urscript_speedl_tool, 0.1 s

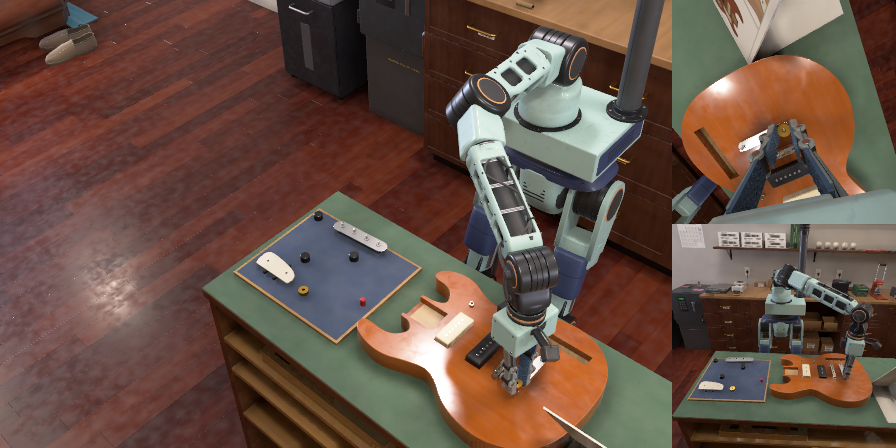R 247 1173 855, 1 100 0, -83 1 -56, 21. Base. Camera 2097, -5 67 74, 100 7 0

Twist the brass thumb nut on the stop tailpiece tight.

speedl(in_tool([0.000, 0.000, 0.000, 0.00, 0.00, -0.64]), a=5)
rq_move(234)
set_base([0.000, 0.000, 0.00])
